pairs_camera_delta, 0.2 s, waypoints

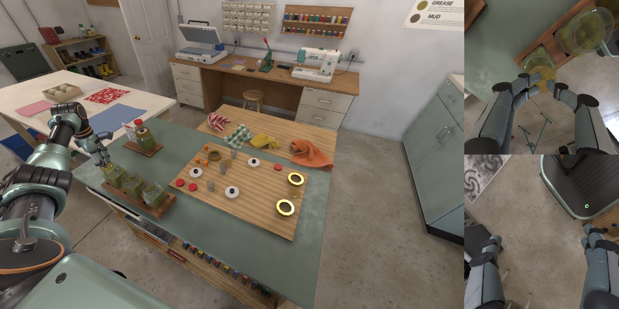R 280 820 515, -3 84 55, -50 -48 72, 126, tips 0 -75 146, 12 74 147, -12 74 147. L -537 33 769, 1 72 69, 39 63 -67, 7, tips 0 16 144, 12 -8 145, -12 -9 146. Base. Camera 1588, 0 -72 -69

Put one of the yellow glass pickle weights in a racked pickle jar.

R: position x=+1 y=+0 z=+0 rotation rx=+0.0 ry=-0.1 rz=+0.1 thumb thumb_x=+0 thumb_y=+0 thumb_z=+0 index index_x=+0 index_y=+0 index_z=+0 middle middle_x=+0 middle_y=+0 middle_z=+0 | L: position x=-23 y=+2 z=-1 rotation rx=+0.1 ry=+0.4 rz=+1.0 grip=-7 thumb thumb_x=+0 thumb_y=-12 thumb_z=-5 index index_x=+0 index_y=+9 index_z=-4 middle middle_x=+0 middle_y=+10 middle_z=-4 | base forward=+0 left=+0 turn_left=+0.0
